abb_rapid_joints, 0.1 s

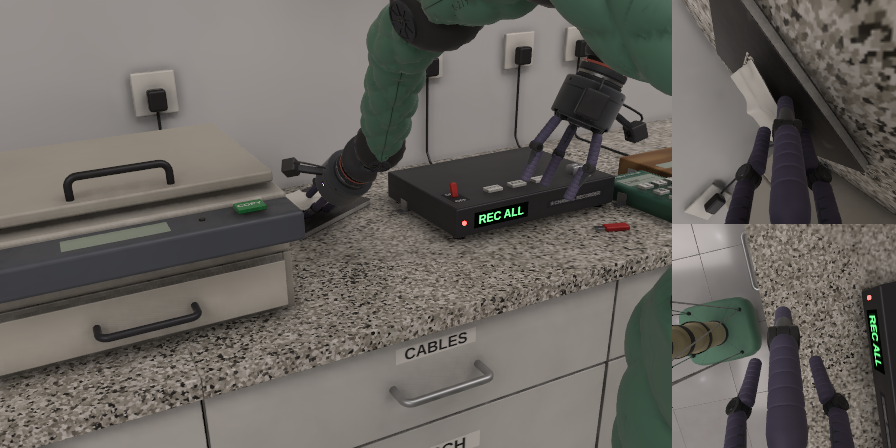R joints -6 22 26 105 13 24 -117, 478 -31 142, 7 43 -90, 93 30 21, 60. L joints 3 56 39 42 -127 22 27, 825 187 38, 78 14 -61, -60 -12 -79, 32. Torso joints 336. Camera -223 590 454, 85 -36 -38, -40 -91 -4
T_ROB_R: MoveAbsJ [-5.6,22.2,25.6,104.6,12.7,23.5,-117.0], vmax, fine, tool0;
T_ROB_R: g_MoveTo 59.8;
T_ROB_L: MoveAbsJ [3.2,55.9,39.0,42.0,-126.9,21.8,27.1], vmax, fine, tool0;
T_ROB_L: g_MoveTo 32.4;
Set_torso [336.3];

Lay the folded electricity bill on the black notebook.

T_ROB_R: MoveAbsJ [-5.6,22.2,25.6,104.6,12.7,23.5,-116.9], vmax, fine, tool0;
T_ROB_L: MoveAbsJ [2.1,47.9,43.8,48.0,-126.7,23.5,28.3], vmax, fine, tool0;
T_ROB_L: g_MoveTo 49.5;
